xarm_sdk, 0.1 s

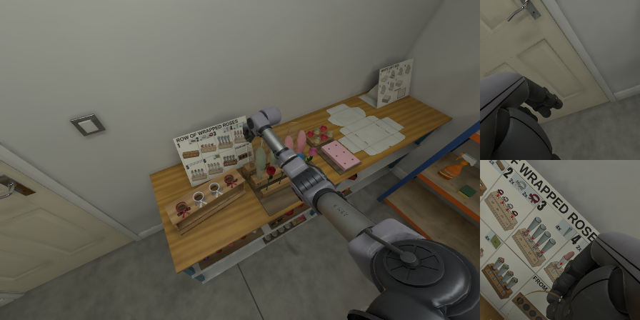R 611 -576 270, -5 1 -100, 98 -17 -5, 0, tips 15 42 124, 21 55 125, 5 51 125, -12 41 59, -27 38 54. L 476 359 253, 0 0 -100, -100 0 0, 96, tips 15 12 123, 26 -105 124, 5 -106 125, -16 -106 122, -40 -102 103. Base. Head -48 52. Camera 210 -56 944, 41 -46 -79, -74 -67 0
right.set_servo_cartesian([611.3, -575.8, 270.2, -177.2, 0.1, 80.1])
right.set_gripper_position(0)
right.move_thumb(15.3, 42.1, 124.1)
right.move_index(21.1, 54.9, 125.2)
right.move_middle(5.0, 51.2, 125.4)
right.move_ring(-11.5, 41.0, 58.5)
right.move_little(-27.3, 38.4, 53.9)
left.set_servo_cartesian([475.7, 358.8, 253.1, 180.0, 0.0, -90.0])
left.set_gripper_position(850)
left.move_thumb(15.0, 12.0, 123.1)
left.move_index(25.9, -105.4, 124.4)
left.move_middle(5.0, -106.2, 125.3)
left.move_ring(-16.1, -106.3, 121.7)
left.move_little(-39.7, -102.0, 103.2)
base.move(0.0, 0.0, 0.0)
head.move(-48.1, 52.0)

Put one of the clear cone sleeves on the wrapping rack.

right.set_servo_cartesian([611.3, -575.8, 272.7, -177.2, 0.0, 80.1])
right.move_thumb(16.2, 51.9, 120.5)
right.move_index(21.0, 50.7, 123.6)
right.move_middle(5.0, 46.7, 122.6)
right.move_ring(-11.4, 41.3, 57.7)
right.move_little(-27.3, 39.2, 52.5)
base.move(0.1, 0.3, 0.0)
